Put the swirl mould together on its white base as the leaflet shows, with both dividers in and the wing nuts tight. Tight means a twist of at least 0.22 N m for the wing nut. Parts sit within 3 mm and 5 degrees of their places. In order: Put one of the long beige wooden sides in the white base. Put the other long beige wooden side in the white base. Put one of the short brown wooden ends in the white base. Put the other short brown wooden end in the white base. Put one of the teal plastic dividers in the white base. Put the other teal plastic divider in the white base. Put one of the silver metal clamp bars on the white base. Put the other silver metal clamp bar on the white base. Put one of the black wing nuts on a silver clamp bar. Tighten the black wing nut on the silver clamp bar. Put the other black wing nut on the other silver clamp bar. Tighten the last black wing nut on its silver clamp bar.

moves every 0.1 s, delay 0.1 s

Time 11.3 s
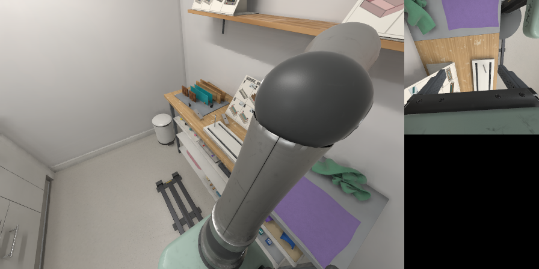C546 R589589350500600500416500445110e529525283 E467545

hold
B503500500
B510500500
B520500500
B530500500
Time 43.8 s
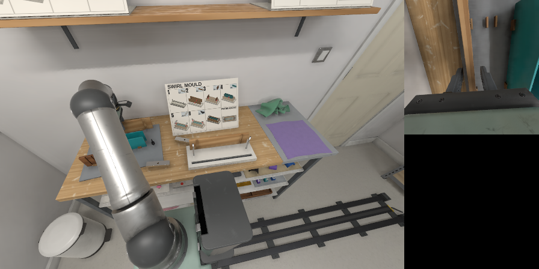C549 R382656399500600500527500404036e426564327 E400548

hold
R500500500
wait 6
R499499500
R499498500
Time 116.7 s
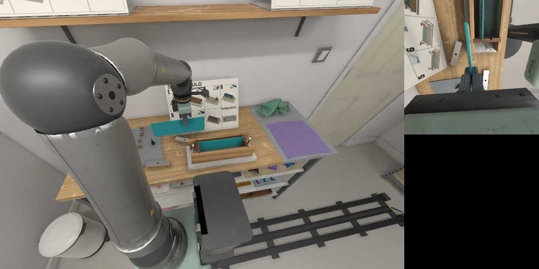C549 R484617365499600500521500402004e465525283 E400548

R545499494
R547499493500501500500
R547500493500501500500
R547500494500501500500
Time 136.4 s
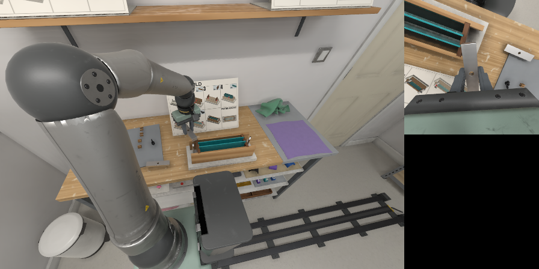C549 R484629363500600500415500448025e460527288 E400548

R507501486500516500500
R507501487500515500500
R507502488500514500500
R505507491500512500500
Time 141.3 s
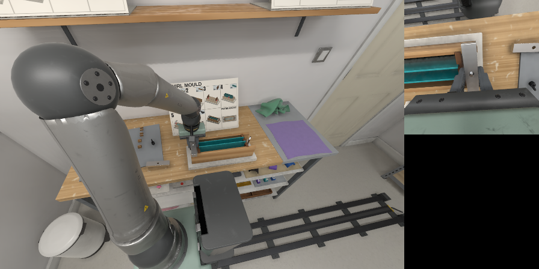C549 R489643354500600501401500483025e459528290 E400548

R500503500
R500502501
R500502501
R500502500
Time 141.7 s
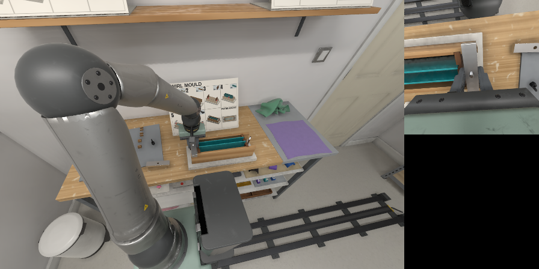C549 R489644354500600501401500483025e459528291 E400548

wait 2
R499500499
R499500499500500500515
R500500499500500500506
R501500500
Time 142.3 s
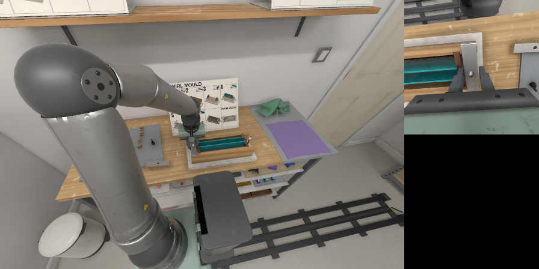C549 R489644354500600501401500483030e459528290 E400548

hold
hold
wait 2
R500497500
R500494500
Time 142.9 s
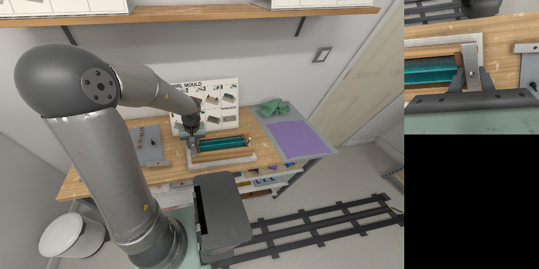C549 R489644354500600501401500483031e459528290 E400548

R500489500
R499484501
R497479500499498500500
R495477498499495500500
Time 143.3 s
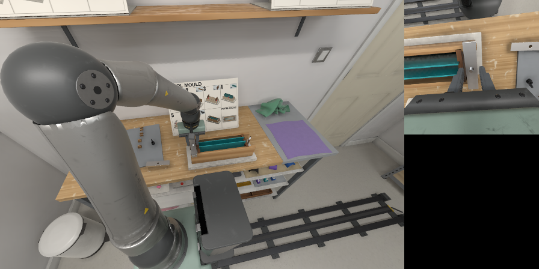C549 R488638354500600501401500483031e460527287 E400548

R490483497500490500500
R486492496500486501503
R484499496500484501500
R484502495500483501500
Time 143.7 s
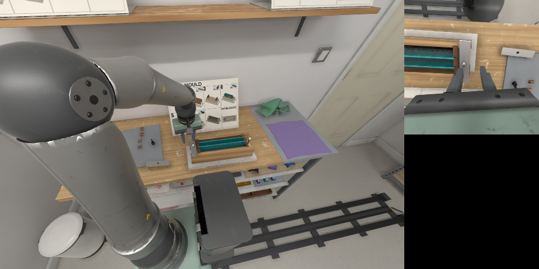C549 R484632353499600500406499466034e463525280 E400548

R482503495500482501500
R482503496500483501500
R482503495500483501500
R483503495501483501500
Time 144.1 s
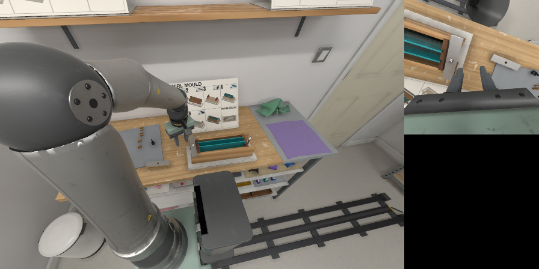C549 R476633351498600500418498442034e464524277 E400548

R483503495501482501500
R484504495500482501503
R483504496500483501500
R482503496500483501503
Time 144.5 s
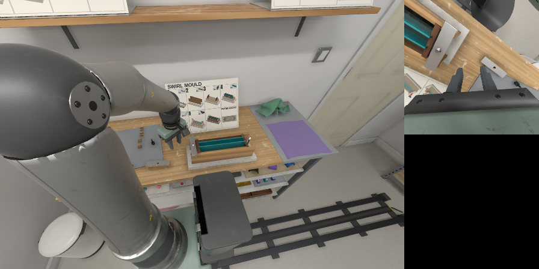C549 R469635349497600500435498424035e464524275 E400548

R483503496501483501500
R483504497501483501500
R483504496501483501500
R483503496501483501500
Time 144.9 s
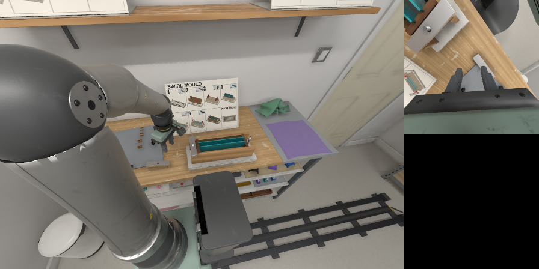C549 R462636347495600500457498410038e464524274 E400548

R482503496501483501500
R482504496500483501503
R483505495500483501500
R483508496501483501500
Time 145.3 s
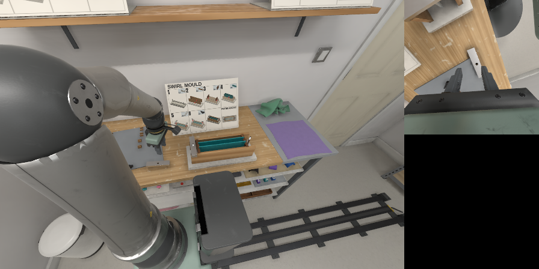C549 R453638345494600499486498401041e463524274 E400548

R482515496501483501500
R482523496501484501500
R488531497501490501500
R493537498501496500500
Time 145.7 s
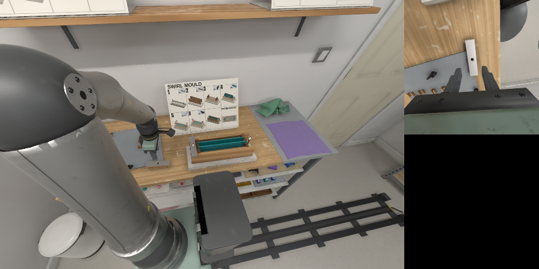C549 R445647343493600499511500401041e459525278 E400548

R496535500500499500500
R498530500
R499524500
R499519500
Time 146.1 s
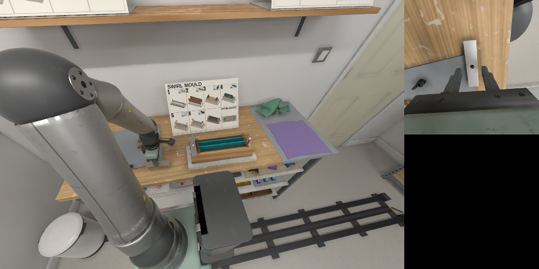C549 R444661343493600499512500401041e450529289 E400548

R499513500
R500508500
R500504499
hold
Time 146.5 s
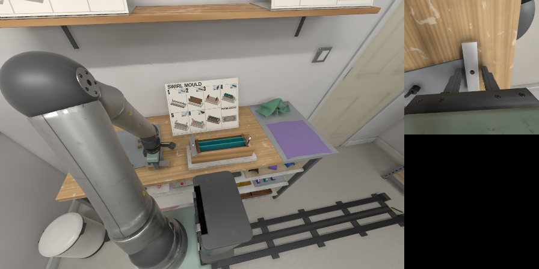C549 R443666343493600499512500401041e448531294 E400548

hold
hold
R501500500500500500493
R501500500500500500460
hold
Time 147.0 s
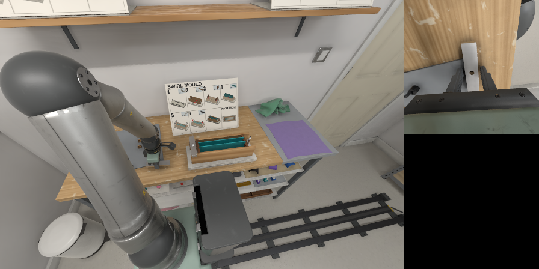C549 R444667342493600499512500401025e448531295 E400548

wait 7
R500499500
R500498500
R501497500
R501496500
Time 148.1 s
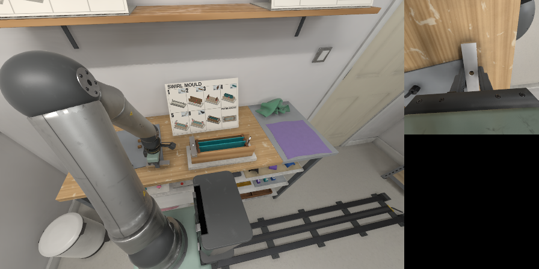C549 R444666342493600499512500401025e448531294 E400548

R500495499
R499495499
R500494500
R500494501
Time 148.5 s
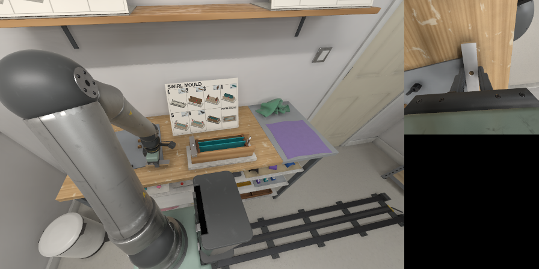C549 R444664342493600499512500401025e449530292 E400548

R500495500
R500496500
hold
hold
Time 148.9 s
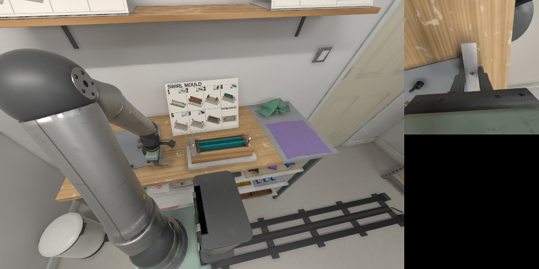C549 R444662342493600499512500401025e449530291 E400548

hold
R500497500500501500500
R500493500
R500488500500502499500
R501483500500505499500
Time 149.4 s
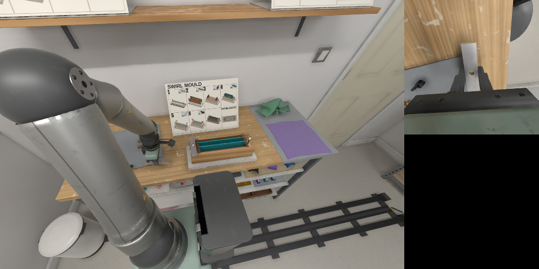C549 R444660342493600499511500401025e450529289 E400548

R501477500500506499500
R501472500500507498500
R501467500500508498500
R502462501500510498500
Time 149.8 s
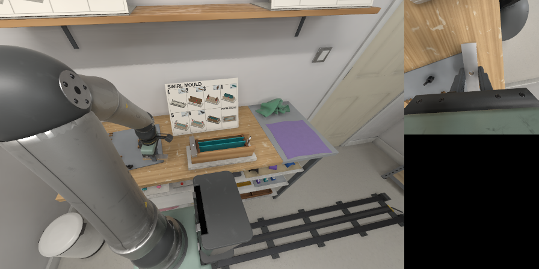C549 R444649342495600500501500400025e454526281 E400548

R508459502499512497500
R515461504499514497500
R526471506500516498500
R536482507500516499500
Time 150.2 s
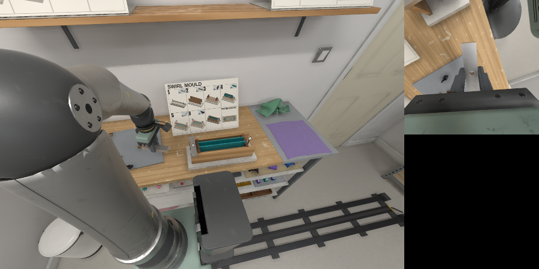C549 R448633343499600500484500401025e464523270 E400548

R542491509500515500500
R544497509500514500500
R545499509500514499500
R544499510500513499500
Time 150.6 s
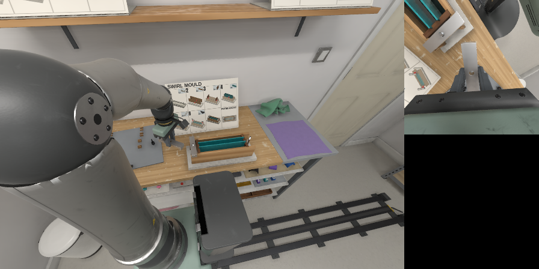C549 R465628347499600500461500408025e468523269 E400548

R545499510500513500500
R546500510500514500500
R545501508500514499500
R544500508500514499500
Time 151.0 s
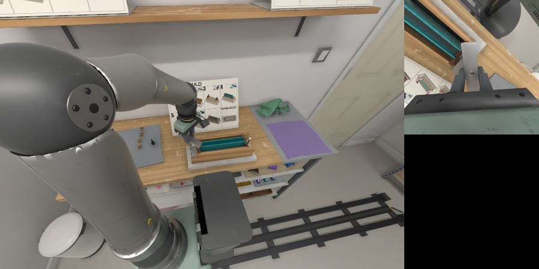C549 R486628352499600500443500418025e465524276 E400548

R545500508500513500500
R546500508500513500500
R546500509500514499500
R545500509500514499500
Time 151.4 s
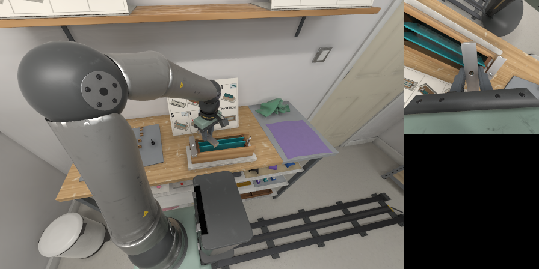C549 R508628356499600500425499434025e463527288 E400548

R544500509500514500500
R544500509501514500500
R544501509501513500500
R544501509500513499500
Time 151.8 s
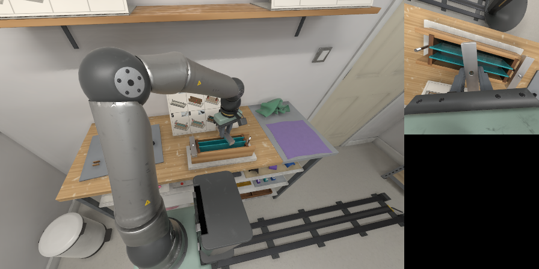C549 R528628360499600500412500452025e466533303 E400548

R544501509500514499500
R543501508500514500500
R542500507500513500500e521521525
R537501507500511500500
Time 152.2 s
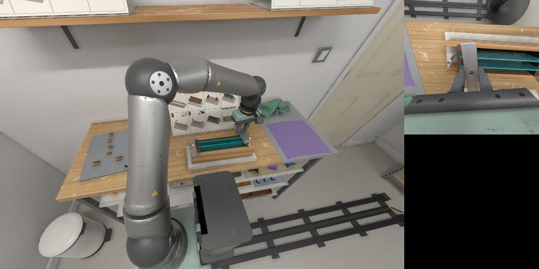C549 R546629364500600500405500469025e475541316 E400548

R528507506501509500500
R520513504501506499500
R510516502500503499500
R502516501
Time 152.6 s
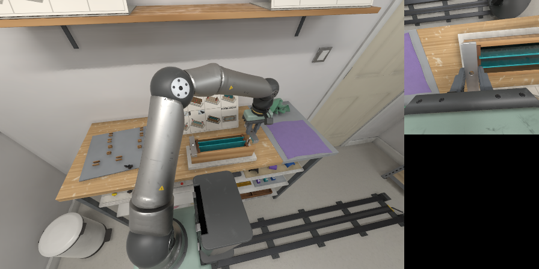C549 R559632366500600500402500483025e483548324 E400548

R500512500
R499507500
hold
hold
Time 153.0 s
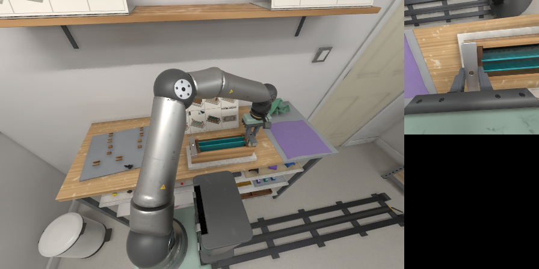C549 R559638367500600500401500483025e484550325 E400548

hold
R501500499
hold
R502500500
hold
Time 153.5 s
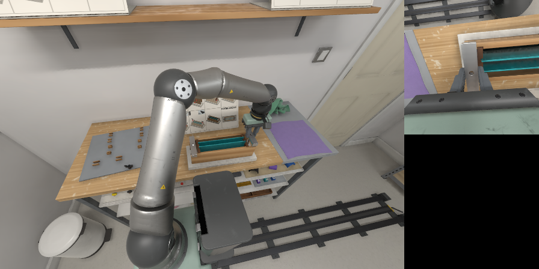C549 R559638366500600500401500483025e484550325 E400548

R501501500
R500502500
R500502500
R500502500
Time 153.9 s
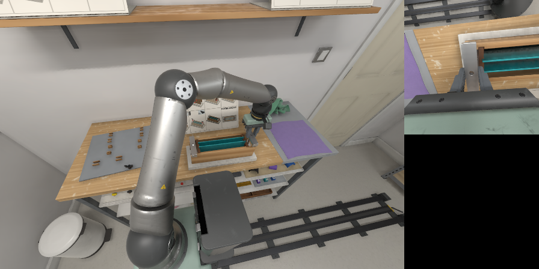C549 R560638366500600500401500483025e484551326 E400548

hold
R500501499
hold
R500500500
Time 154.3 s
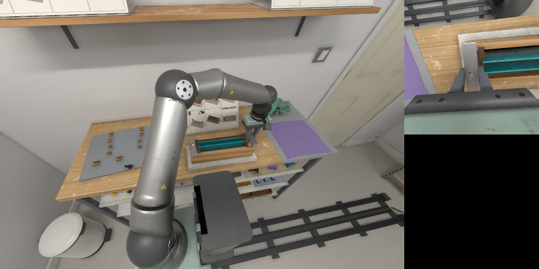C549 R560639366500600500401500483025e484551326 E400548

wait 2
R500501500
hold
R500502500
R500503500
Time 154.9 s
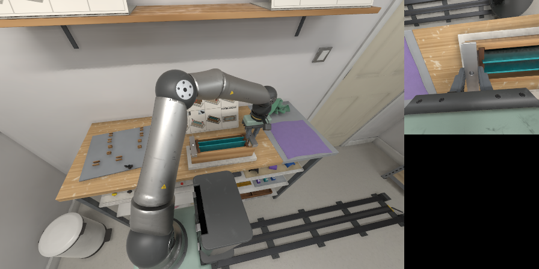C549 R560639366500600500401500483025e484551326 E400548

R500503500
R500503500
R500503500
R501503500
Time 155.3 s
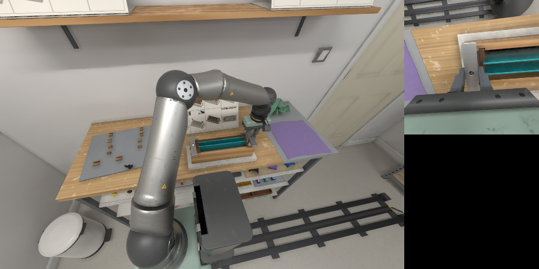C549 R560641366500600500401500483025e485552326 E400548

R500502500
R500501500
hold
hold
R500500500
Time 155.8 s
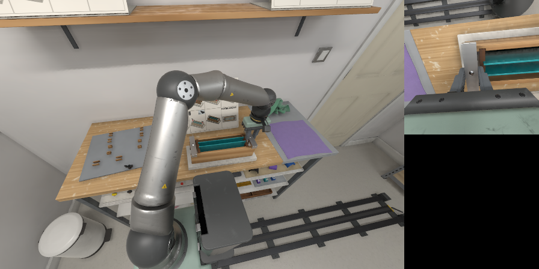C549 R560642366500600500401500483025e485552327 E400548

R500501500
R500502500
R500502500
R500502500
R500502500
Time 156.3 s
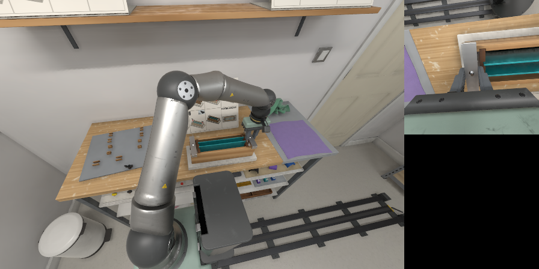C549 R560643366500600500401500483025e485552327 E400548

hold
hold
R500500500
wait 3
R500500500
R500502500
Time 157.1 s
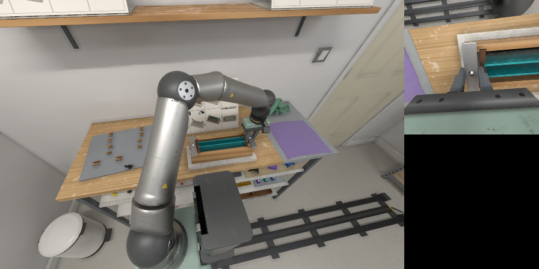C549 R560643366500600500401500483025e485552327 E400548

hold
R500502500
R500502500
R500503500
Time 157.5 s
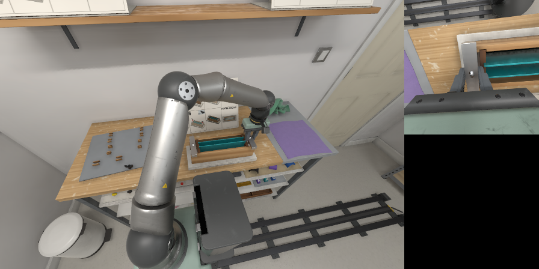C549 R560644366500600500401500483025e485553327 E400548

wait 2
R500501500
R500500500501500500515
R500499500501500500506
R500499500500500500500
hold
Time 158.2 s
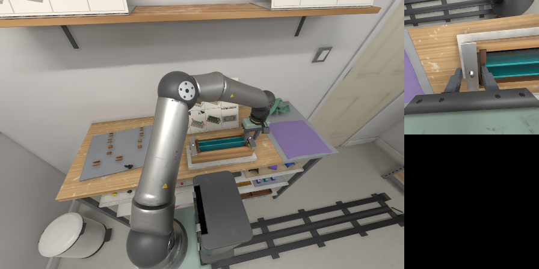C549 R560644366500600500401500483040e485552327 E400548

hold
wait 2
R500497500
R500493500
R500487500
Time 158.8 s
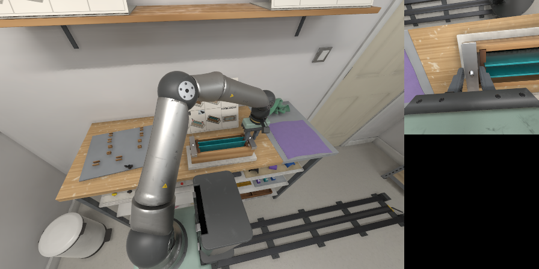C549 R560643366500600500401500483031e485552327 E400548

R499482500
R496476500500499500500
R489473499500497500500e489489491
R475480496500493500500
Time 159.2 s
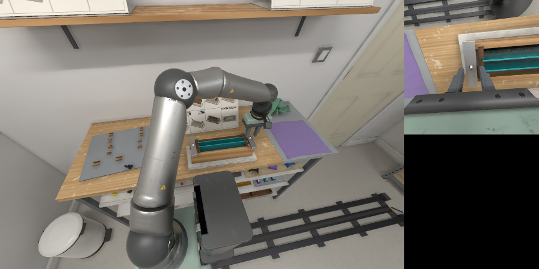C549 R560637366500600500401500483031e484549324 E400548

R462491494500488500500
R456497493500486500500
R454500493500486500500
R453501492499486500500
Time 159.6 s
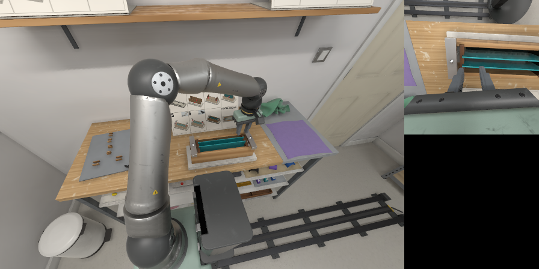C549 R544630364500600501405500467031e474541316 E400548

R454501491499486500500
R454500492500485501500
R453500491500485501500
R453501491500486500500
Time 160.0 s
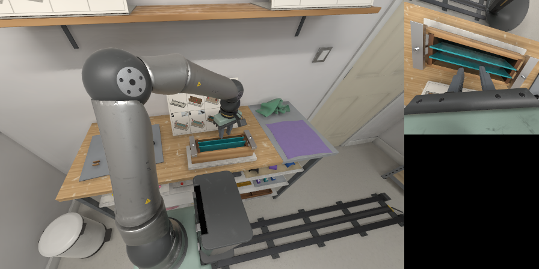C549 R524630360500600501415500447031e465533302 E400548

R453501491500486500500
R453501492499486500500
R453501492499486500500
R453501493500485501500
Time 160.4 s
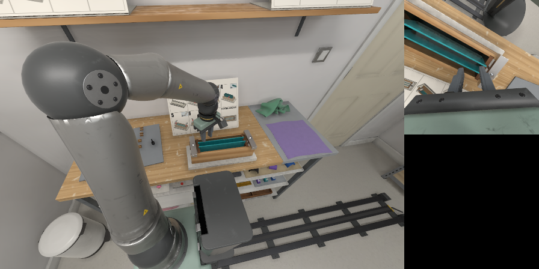C549 R503631356500600500429500430031e462527288 E400548

R453499492500486501500
R452500493500486500500
R452502493500486500500
R454504493500487500500
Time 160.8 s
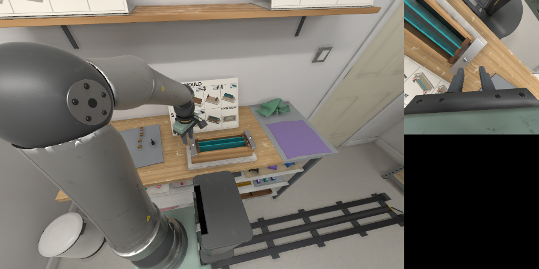C549 R481631352500600501447501415031e464524277 E400548

R455505493500487501500
R455507492500488501500
R456509491499488500500
R456510491499488500500
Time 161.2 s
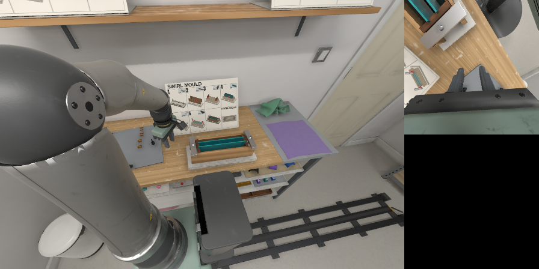C549 R463633349500600501462501407031e463524273 E400548

R456512491500489501503
R455513490500489501500
R454512490500489500500
R454511490500489500500
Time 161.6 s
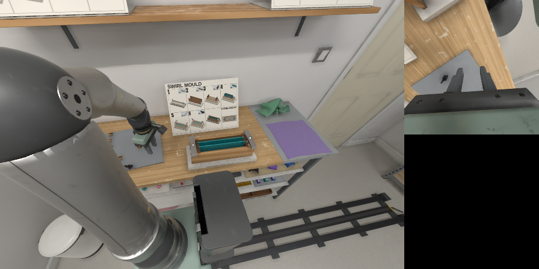C549 R441638344500600500482500402034e458524275 E400548

R454511491500489501500
R455512492500490501500
R458514492500490500500
R465523493500491500500
